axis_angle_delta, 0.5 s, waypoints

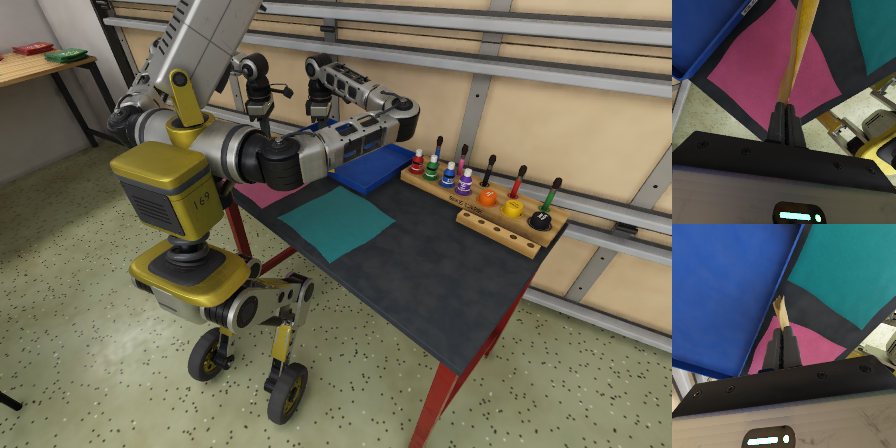R 398 -131 166, 0 0 -100, -94 -33 0, 2. L 338 39 166, 0 0 -100, -94 -33 0, 2. Base. Camera -443 -585 648, 67 34 -66, 42 -90 -3

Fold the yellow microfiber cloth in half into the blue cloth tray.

right gripper: 0.4
left position: 0.0 0.0 0.0; gripper: 0.4
base: 0.0 0.0 -2.4
